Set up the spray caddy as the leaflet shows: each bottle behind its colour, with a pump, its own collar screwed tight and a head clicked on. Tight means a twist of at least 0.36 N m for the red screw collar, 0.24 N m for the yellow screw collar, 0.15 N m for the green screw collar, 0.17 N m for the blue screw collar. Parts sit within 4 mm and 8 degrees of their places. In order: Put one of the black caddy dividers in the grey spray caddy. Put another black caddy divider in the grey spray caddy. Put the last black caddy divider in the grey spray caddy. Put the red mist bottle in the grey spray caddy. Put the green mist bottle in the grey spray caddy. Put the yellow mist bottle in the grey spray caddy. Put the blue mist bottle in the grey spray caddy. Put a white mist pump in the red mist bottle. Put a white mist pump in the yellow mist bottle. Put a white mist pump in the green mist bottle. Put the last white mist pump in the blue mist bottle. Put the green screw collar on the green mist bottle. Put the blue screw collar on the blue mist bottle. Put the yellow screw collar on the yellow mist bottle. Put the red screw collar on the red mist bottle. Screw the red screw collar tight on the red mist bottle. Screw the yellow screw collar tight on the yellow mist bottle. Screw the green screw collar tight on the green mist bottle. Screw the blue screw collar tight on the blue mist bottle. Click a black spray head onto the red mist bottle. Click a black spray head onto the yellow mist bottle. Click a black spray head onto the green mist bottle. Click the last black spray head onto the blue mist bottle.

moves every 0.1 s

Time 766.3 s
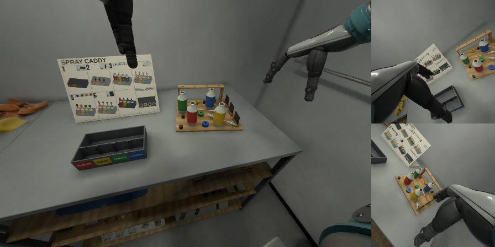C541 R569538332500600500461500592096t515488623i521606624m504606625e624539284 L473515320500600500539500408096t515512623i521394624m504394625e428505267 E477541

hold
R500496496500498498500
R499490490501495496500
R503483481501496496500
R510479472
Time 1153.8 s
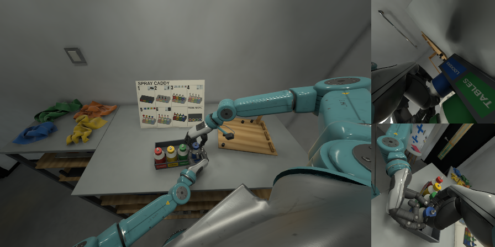C545 R512622338501600500400501505023t516528624i524565626m506567626e599547321 L513630338485507599401501485016t507474623i514430625m506455563e443603243 E468545

R502501502500534500500
R502501502500534500500
R502501502501536500500
R502501502501537500500
R502501502501542500500
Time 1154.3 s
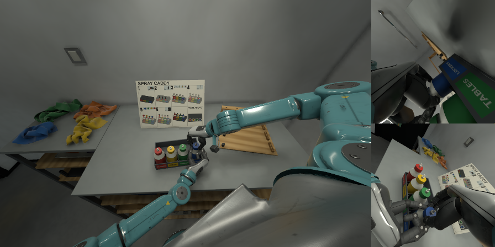C545 R512622338501600500424501565023t516528624i524565626m506567626e601549320 L513630338485507599401501485016t507474623i514430625m506455563e443603243 E468545

R502500502501548500500
R502500502501551500500 Lt510481495i504520494
R502500502501552500500t499516495i498489497m500488495e458520523
R502500502501552499500
R503500502500552499500
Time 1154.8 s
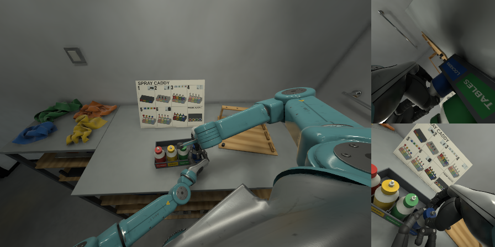C545 R512621338499600500507500600023t510527624i524562625m507568626e583559330 L513630338486507599401501486016t507474623i514430625m506455563e443603243 E468545

R504500501500538499500t506518495i498493498
R504500500501517498500t510519495
Rt513519495 Lt510480495i504522494
hold
Rt514519495m498486494
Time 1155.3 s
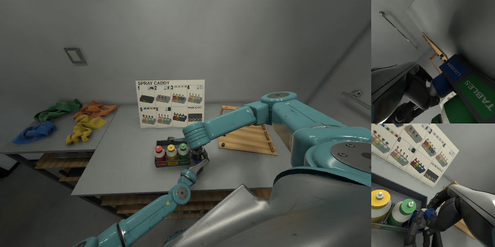C545 R512621338500600501530499596023t508526623i524561625m508568626e574563332 L514630337486507599401501486016t506474623i514430625m506455563e443603243 E468545

Rt509513498i499497499m499491497 L495510499t507486497i503515496
Rt502503500i500499500m500498500 L496505499t502497500i501504500
R503497501t499500500i500501500m500501500 L496500499t500501500i500499500
R503485501t500499500i500502500m500502500 L496497500t500502500i500499500
R507479504t500501500i499500500m500500499 L497495500t500503500i500499500
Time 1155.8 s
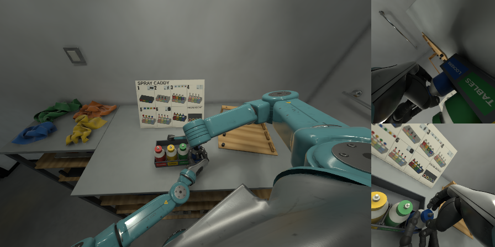C545 R513617338500600501530499595026t507525624i525562625m507569626e575562332 L512629337486509599401500485018t506475623i514428625m506455563e441603242 E468545

R521491510t501500500i499501500 L498495500t501504500m500500501
R534508517t504498500i500507500m500501500e538486487 L500496500i501500500
R542519521t506499500i500507500m499501500e542485482 Li500501500
R543524522t506499500 Lt504502501i501500500m500501505
R543526521 L500500500t506502501i500499500m500500506
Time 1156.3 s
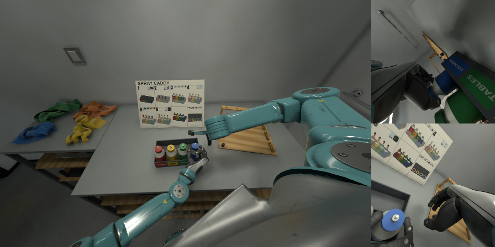C545 R532624348501600500531499595030t513524624i524569625m507570626e592556325 L512627337485509599401500485022t508479623i515428625m506456566e441602243 E468545

R544526521 Lt506501501m500500506
R544525522t501500500 Lt505500501i500499500m500500506
R541523520 L501500496m500501504
R533519516 L502499485m500501503
R523513511 L502499474t501500500m500500502
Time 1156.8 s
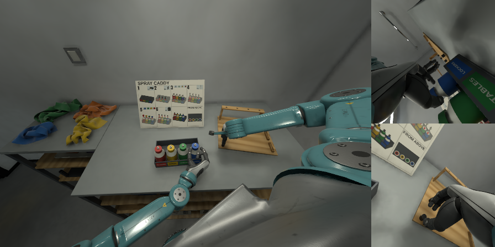C545 R553636358501600500531499595030t515524624i524569625m507570626e605551315 L513627333485509599401500485023t514480624i515427625m506457573e440603241 E468545

R511506506 L499498465e490514474
R503502502 L495498459
L490499454
L487500455
L488500463
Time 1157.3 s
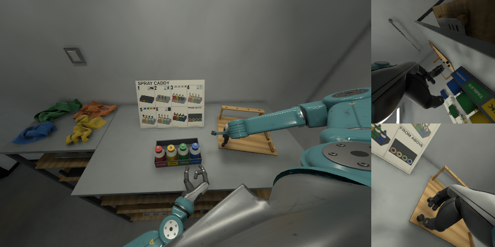C545 R555637359501600501531499595030t515524624i524569625m507570626e606551314 L508627310485509598401500485023t515480624i515426625m506456574e430609226 E468545

L492500474
L497501487
L499500497
hold
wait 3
R500500499
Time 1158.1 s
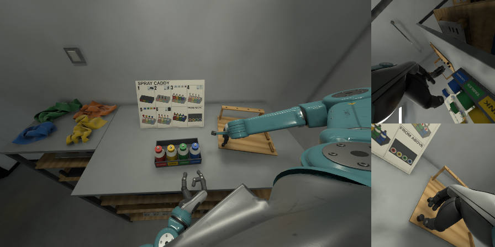C545 R555637359501600501531499595030t515524624i524569625m507570626e606551314 L507626305485509599401500485023t515480624i515426625m506456574e427610221 E468545

hold
hold
R500509499499500501500
R500517499
R500520499
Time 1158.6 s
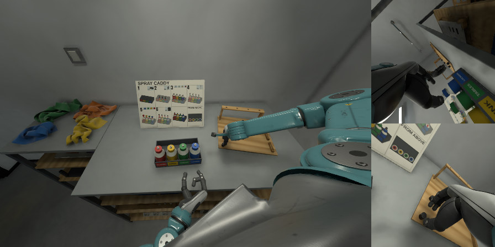C545 R555641358500600500531500595030t515524624i524569625m507570626e605552315 L507626305485509599401500485023t515480624i515426625m506456574e427610221 E468545

R500519500
R500516500
R500512500
hold
R500502500
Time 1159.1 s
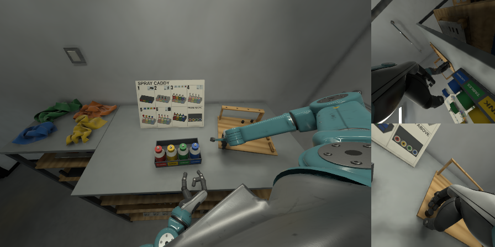C545 R555648358500600500531500595031t515524624i524569625m507570626e602556316 L507626305485509598401500485023t515480624i515426625m506456574e427610220 E468545

R500500500
Rt501504500i500496500m500494499
hold
Ri500495500
Rt500503500i500495500m500495500
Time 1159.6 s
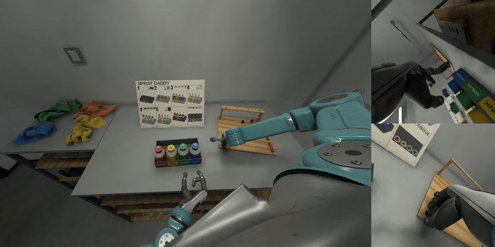C545 R555648358500600500531500595022t515528624i524564625m507564625e602556316 L507626305485509599401500485023t515480624i515426625m506456574e427610220 E468545

Rt500503500i500495500
Ri500495500m500496500
Rt500503500i500495500m500495500
Rt500503500i500495500m500495500
Rt500504500i500495500m500495500
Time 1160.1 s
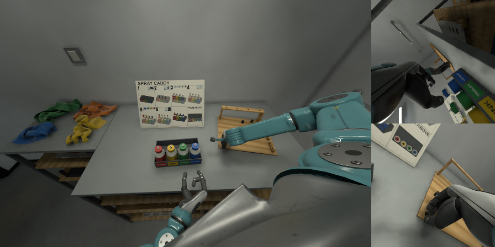C545 R555648358500600500531500595013t515530624i524558626m507558625e602556316 L507626305485509599401500485023t515480624i515426625m506456574e427610220 E468545

Rt500502499i499498499m500499499
Rt501509497i499496498m499497498
Rt501516495i498493497m499494497
Rt502518494i498492497m499493496
Ri498491497m500492497
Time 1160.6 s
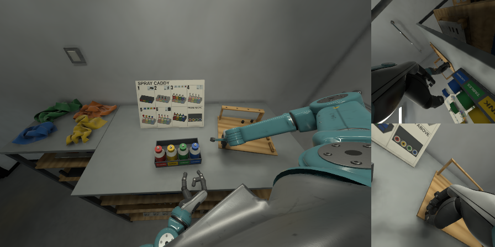C545 R555648358500600500531500595009t515533623i524557625m506557625e602556316 L507626305485509599401500485023t515480624i515426625m506456574e427610221 E468545

Rt502516495
Rm500492497
hold
R500494500
R500481500
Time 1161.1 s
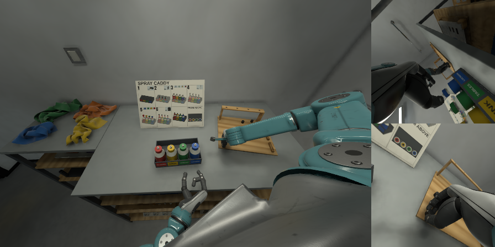C545 R555646358500600500531500595009t515533624i524557625m506557625e603555316 L507626305485509598401500485023t515480624i515426625m506456574e427610220 E468545

R500470500
R500464500
R497462500
R490462497499497500500
R480462494499493500500
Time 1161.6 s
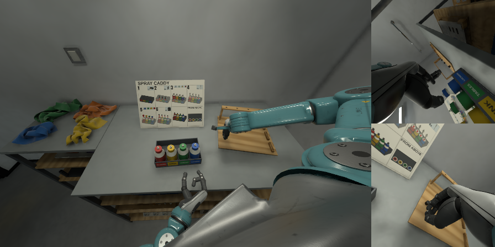C545 R552626357499600500528500596009t515533624i524557625m506557625e608548312 L507626305485509599401500485023t515480624i515426625m506456574e427610220 E468545

R470462491500490500500
R462465489500488500500
R456470488500486500500
R452479487500486500500e477506522
R448489485500487500500e468508528
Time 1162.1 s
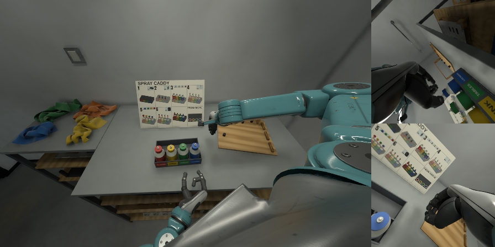C545 R529611351500600500504500600009t515533624i524557625m506557625e602548318 L507627305485509598401500485023t515480624i515426625m506456574e427610220 E468545

R447495484500487500500
R447499484499487500500
R447500485499487500500
R446500485500487500500
R446500484500487501500
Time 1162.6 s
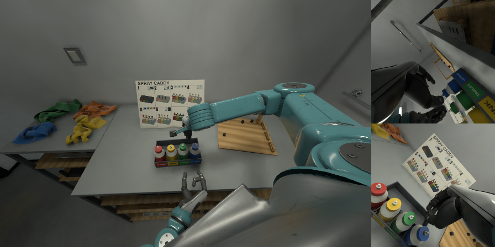C545 R500610342500600499480501598009t515533624i524557625m506557625e580555332 L507626305485509598401500485023t515480624i515426625m506456574e427610220 E468545

R447501484500487501500e453508513
R447502484500487501500e451505510
R447502485500487500500
R453503486500488500500
R463503489500491501500
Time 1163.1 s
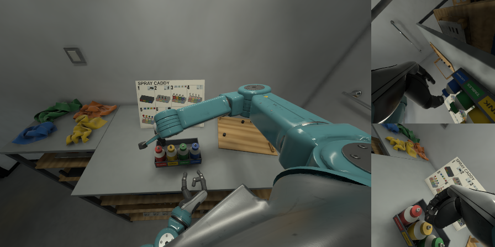C545 R473611334501600499458501591009t515533624i524557625m506557625e554559337 L507627305485509598401500485023t515480624i515426625m506456574e427610220 E468545

R477502493500494501500
R490500497
hold
hold
hold
hold
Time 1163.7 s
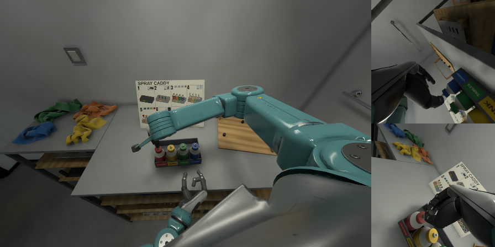C545 R468612333500600499455501589009t515533624i524557625m506557625e549560337 L507626305485509599401500485023t515480624i515426625m506456574e427610220 E468545

R501501500504500502500
R502502500507500504500
R502503500505500503500
R501505500503500502500
R501507500
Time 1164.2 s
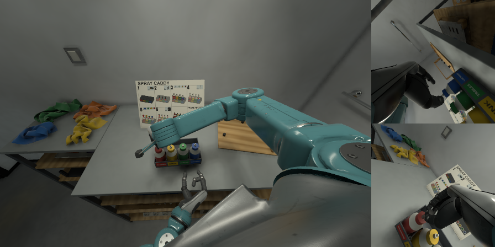C545 R469613334495600507455492589009t515533624i524557625m506557625e551562336 L507626305485509599401500485023t515480624i515426625m506456574e427610220 E468545

R500508500
R500508500e499500500
R500509500
R500510500
R501511500
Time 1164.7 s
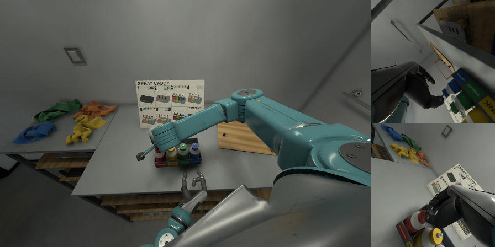C545 R469616334495600507455491589009t515533624i524557625m506557625e550563336 L507626305485509599401500485023t515480624i515426625m506456574e427610221 E468545

hold
hold
R500504500
R500501500
R501499500t500516495
R501498500 L500500500
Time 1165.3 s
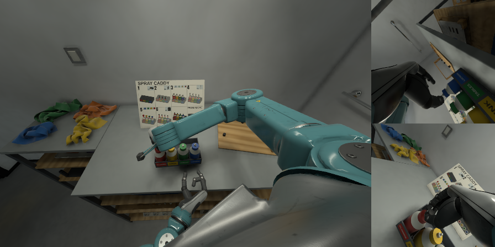C545 R469616334495600507455491589009t516533624i524557625m506556625e551563336 L507626305485509599401500485023t515480624i515426625m506456574e427610220 E468545

R500498500
hold
hold
hold
R501500500
R501501500t501512496i498493497m500494497
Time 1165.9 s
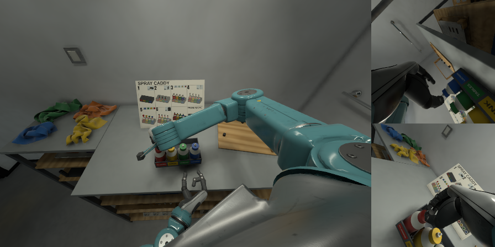C545 R469616334495600507455492589009t515533624i524557625m506557625e551563336 L507626305485509599401500485023t515480624i515426625m506456574e427610220 E468545

Rt500504499i499498499m500498499
Rt500499500i500501500m500501500
Rt500499500i500501500m500501500
Rt500498500i500502500m500502500
Rt500498500i500502500m500502500
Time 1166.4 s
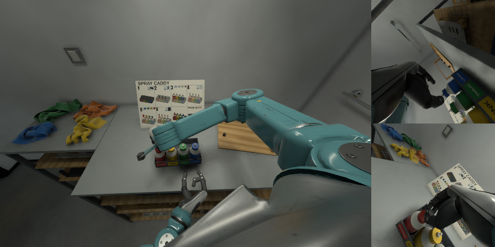C545 R469616334495600507455492589014t515530624i524559625m507559625e551563336 L507627305485509599401500485023t515480624i515426625m506456574e427610220 E468545

Rt500494500i500507500m500508500
Rt500493500i500509500m500510500
Rt500496500m500508500
Rt500499500
R501498500
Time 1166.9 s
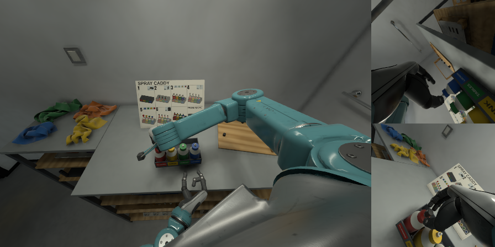C545 R469616334495600507455492589029t515524624i524568625m507569625e551563336 L507627305485509599401500485023t515480624i515426625m506456574e427610220 E468545

R503488500
R508479501
R523485509
R538497518499500499500e544488499
R547504523e554487494
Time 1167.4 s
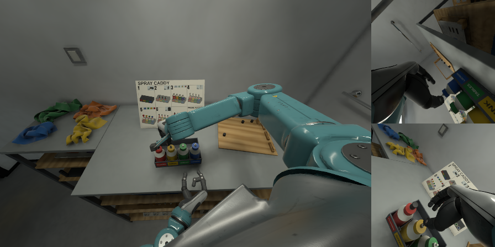C545 R479610337496600507455492589029t515525624i524568625m507569625e562559336 L507626305485509599401500485023t515480624i515426625m506456574e427610220 E468545

R549506524499500499500
R549507524499500499500
R549508524498500499500
R549508525
R549508525
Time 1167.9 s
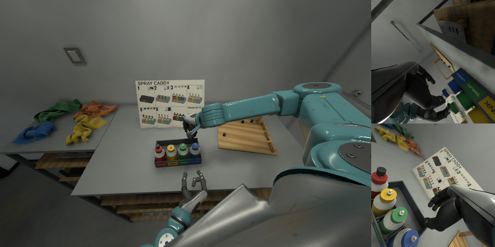C545 R508615352497600504455495589029t515525624i524568625m507569625e591553326 L507626305485509599401500485023t515480624i515426625m506456574e427610220 E468545

R549508524499500499500
R549507524
R549507525499501499500
R549508524
R548508524499500499500
